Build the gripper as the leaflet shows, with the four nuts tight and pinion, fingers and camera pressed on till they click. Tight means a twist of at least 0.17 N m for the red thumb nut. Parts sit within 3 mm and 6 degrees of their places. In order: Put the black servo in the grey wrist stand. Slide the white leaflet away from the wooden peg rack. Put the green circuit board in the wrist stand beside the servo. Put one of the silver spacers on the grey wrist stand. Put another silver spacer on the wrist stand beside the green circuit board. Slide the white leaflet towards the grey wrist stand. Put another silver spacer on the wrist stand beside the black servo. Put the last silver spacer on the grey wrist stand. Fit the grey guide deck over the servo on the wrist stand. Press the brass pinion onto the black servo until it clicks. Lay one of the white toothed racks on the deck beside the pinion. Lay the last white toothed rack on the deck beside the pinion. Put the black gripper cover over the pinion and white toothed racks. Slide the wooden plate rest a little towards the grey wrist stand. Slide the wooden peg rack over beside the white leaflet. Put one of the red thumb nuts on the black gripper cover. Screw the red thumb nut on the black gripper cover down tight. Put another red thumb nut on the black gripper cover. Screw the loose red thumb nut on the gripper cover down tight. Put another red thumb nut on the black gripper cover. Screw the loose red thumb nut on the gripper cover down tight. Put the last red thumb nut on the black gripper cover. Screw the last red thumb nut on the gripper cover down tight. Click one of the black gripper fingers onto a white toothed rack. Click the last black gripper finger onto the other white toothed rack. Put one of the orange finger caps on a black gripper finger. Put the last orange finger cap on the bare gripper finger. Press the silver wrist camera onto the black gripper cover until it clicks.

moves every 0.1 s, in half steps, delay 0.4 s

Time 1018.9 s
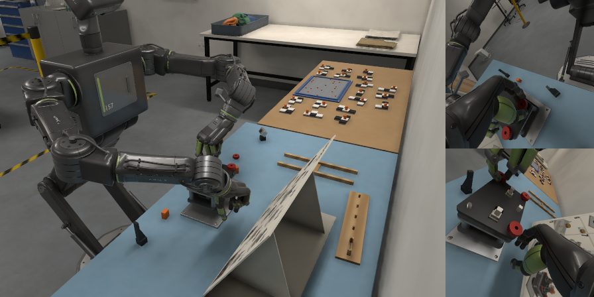C530 R498655424501600500558499582029t515525625i524569626m506569626r490540566l479539560e412598403 L484637466500600499584500554021t514471625i525436625m506435625r490457556l478458551e497591550

Li499499500r500501505l500501504
Lr500501504l500501503
Lt501500500r500498505l501501506
Lr500501505
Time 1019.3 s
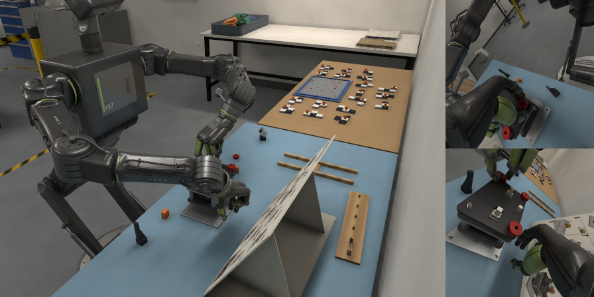C530 R498655424501600500558499582029t515525625i524569626m506569626r490540566l479539560e412598403 L485637466500600499584500554028t514475625i525432625m506431625r490458557l478459552e497591550

L499496502501496498500r500501505
L497492501500476500500
L497492501500452500500
Re501502503 L499492504500428500500e508478555
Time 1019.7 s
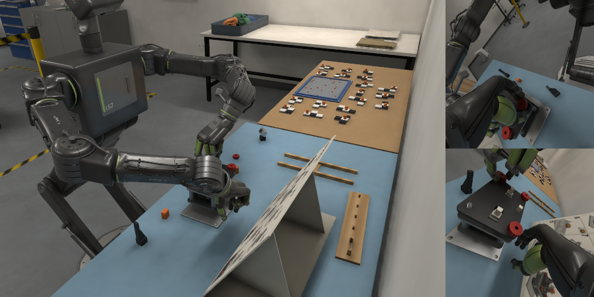C530 R498655424501600500558499582029t515525625i524569626m506569626r490540566l479539560e412598403 L485637466500600499584500554029t515475624i524431625m506431625r490459563l479461558e497591550

L499494504498414499500e505466556
L497494503498416499500
L495496503499422502500
L496498501499426502500
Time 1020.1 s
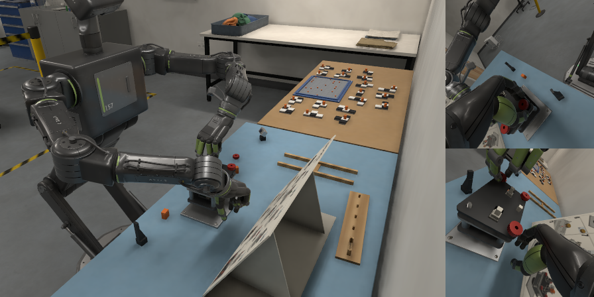C530 R498655424501600500558499582029t515525625i524569626m506569626r490540566l479539560e412598403 L485636466501600500561499579029t515475624i524431625m506431625r490460566l479461559e498589557

L496498501500426500500e499484497
L497498501500424500500
L497498501498420499500
L498498499498414499500
